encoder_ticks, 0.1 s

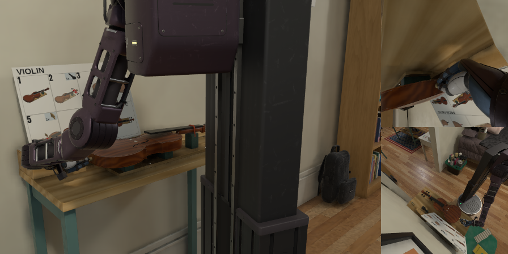R joints 17 2 63 62 -87 -66 -30, 177 -523 871, -91 -42 3, 28 -65 -71, 0, tips 14 35 104, 21 45 105, 5 44 105, -8 35 47, -18 35 43. Torso joints 831. Base. Camera 254 601 1248, -35 -90 -24, -93 37 -1
2245,2067,2760,2751,1057,1303,1712,0,14,35,104,21,45,105,5,44,105,-8,35,47,-18,35,43,831,0,0,2048

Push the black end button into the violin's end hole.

2240,2066,2762,2758,1061,1307,1706,0,14,44,100,19,38,103,5,41,102,-8,35,47,-18,35,43,831,0,0,2048
